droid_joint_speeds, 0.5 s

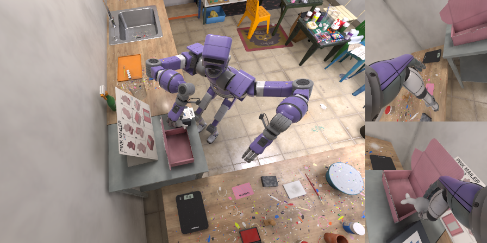R joints 139 16 -80 105 74 -98 84, 489 49 172, -1 -1 -100, 100 5 -1, 39, tips 15 17 124, 21 70 125, 4 72 125, -12 66 121. L joints 89 126 -44 119 113 -60 3, 340 456 168, 0 0 -100, -100 0 0, 96, tips 15 12 123, 21 -106 124, 4 -106 125, -13 -107 122. Torso joints 359. Base. Camera 776 397 1065, -31 -33 -89, -69 73 -3

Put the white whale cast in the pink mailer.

[-0.15, -0.29, -0.20, -0.34, -0.21, 0.02, 0.27, 0.75, 0.000, 0.000, 0.000, 0.000, 0.000, 0.000, 0.000, 0.000, 0.000, 0.000, 0.000, 0.000, 0.00, 0.00, 0.00, 0.00, 0.00, 0.00, 0.00, 0.00, 0.000, 0.000, 0.000, 0.000, 0.000, 0.000, 0.000, 0.000, 0.000, 0.000, 0.000, 0.000, 0.001, 0.000, 0.000, 0.000]
